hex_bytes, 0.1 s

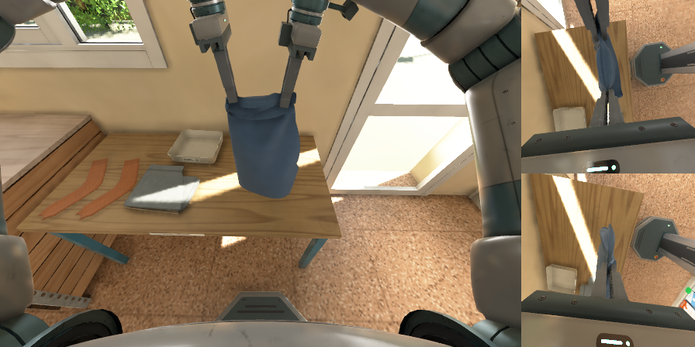R 63 226 457, -15 99 0, -1 0 -100, 8. L -75 214 459, 14 99 0, 0 0 -100, 5. Base. Head 0 49. Camera 728, 0 75 66, 100 0 0

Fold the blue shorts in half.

7FC7FD802800800800F4A7FB7FD801800800800FFF8128A27F9800800
